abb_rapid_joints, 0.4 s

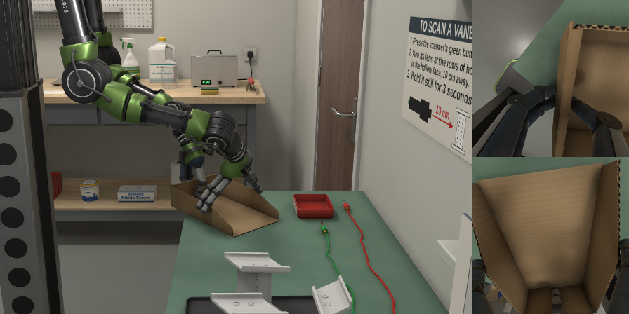R joints 10 2 74 41 -57 124, 484 -209 865, -11 17 -98, -84 -54 0, 126, tips 0 -101 128, 12 99 131, -12 98 131. L joints -40 -1 75 18 -37 151, 384 -56 845, -1 2 -100, 54 -84 -2, 6, tips 0 25 143, 12 2 145, -12 3 145. Torso joints 837. Base. Camera 345 -1570 1397, 11 95 -28, 99 -11 0
T_ROB_R: MoveAbsJ [9.9,1.9,73.8,41.0,-57.1,124.0], vmax, fine, tool0;
T_ROB_R: g_MoveTo 126.1;
T_ROB_R: Set_thumb [0.0,-100.8,128.4];
T_ROB_R: Set_index [11.5,99.3,131.3];
T_ROB_R: Set_middle [-11.5,98.2,131.3];
T_ROB_L: MoveAbsJ [-39.7,-1.4,74.9,18.3,-37.4,151.1], vmax, fine, tool0;
T_ROB_L: g_MoveTo 5.6;
T_ROB_L: Set_thumb [0.0,25.0,143.5];
T_ROB_L: Set_index [11.5,1.9,145.3];
T_ROB_L: Set_middle [-11.5,2.7,145.0];
Set_torso [836.6];
Set_base [0.0,0.0,0.0];

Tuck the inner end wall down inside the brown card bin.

T_ROB_R: MoveAbsJ [9.9,1.9,73.7,41.0,-57.1,124.0], vmax, fine, tool0;
T_ROB_R: Set_thumb [0.0,-100.3,128.8];
T_ROB_R: Set_index [11.5,99.3,131.4];
T_ROB_R: Set_middle [-11.5,99.0,130.5];
T_ROB_L: MoveAbsJ [-39.6,-1.3,74.7,18.4,-37.3,151.0], vmax, fine, tool0;
T_ROB_L: g_MoveTo 32.3;
T_ROB_L: Set_thumb [0.0,39.9,144.5];
T_ROB_L: Set_index [11.5,-18.4,146.2];
T_ROB_L: Set_middle [-11.5,-17.7,145.9];
Set_base [-0.2,0.0,0.0];
